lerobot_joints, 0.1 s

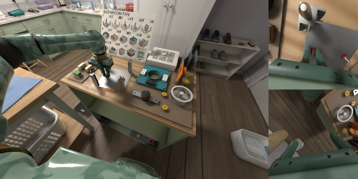R joints 150 68 -108 108 -119 141 -163, 419 -359 1113, 0 0 -100, 50 87 0, 110. L joints 108 49 -103 89 124 -97 69, 562 299 879, 0 0 -100, 0 -100 0, 19. Torso joints 236. Base. Head 14 51. Camera 185 19 1264, 61 16 -78, 25 -97 0
{"right_j1.pos": 149.6, "right_j2.pos": 67.5, "right_j3.pos": -107.5, "right_j4.pos": 108.2, "right_j5.pos": -119.5, "right_j6.pos": 141.0, "right_j7.pos": -162.5, "right_grip.pos": 100, "left_j1.pos": 108.2, "left_j2.pos": 48.8, "left_j3.pos": -103.4, "left_j4.pos": 89.1, "left_j5.pos": 123.5, "left_j6.pos": -97.2, "left_j7.pos": 69.2, "left_grip.pos": 17, "t1.pos": 236.3, "forward.pos": 0.0, "left.pos": 0.0, "turn_left.pos": 0.0, "pan.pos": 14.3, "tilt.pos": 50.8}

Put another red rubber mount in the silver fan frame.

{"right_j1.pos": 149.6, "right_j2.pos": 67.5, "right_j3.pos": -107.5, "right_j4.pos": 108.2, "right_j5.pos": -119.5, "right_j6.pos": 141.0, "right_j7.pos": -162.5, "right_grip.pos": 100, "left_j1.pos": 108.3, "left_j2.pos": 48.8, "left_j3.pos": -103.4, "left_j4.pos": 89.2, "left_j5.pos": 123.6, "left_j6.pos": -97.3, "left_j7.pos": 69.3, "left_grip.pos": 27, "t1.pos": 236.3, "forward.pos": 0.0, "left.pos": 0.0, "turn_left.pos": 0.0, "pan.pos": 14.3, "tilt.pos": 50.8}
